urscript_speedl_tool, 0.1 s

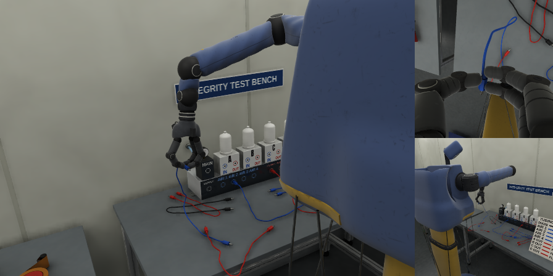R -115 501 1141, -11 98 -18, 79 19 58, 4, tips 0 -15 159, 15 9 160, -15 13 161. Base. Camera 799, -2 32 95, 100 6 0

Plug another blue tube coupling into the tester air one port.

speedl(in_tool([-0.025, -0.162, -0.207, 0.75, 0.05, 0.94]), a=5)
rq_move(255)
set_thumb([0.000, 0.000, 0.000])
set_index([0.000, 0.000, 0.000])
set_middle([0.000, 0.000, 0.000])
set_base([0.000, 0.000, 0.00])
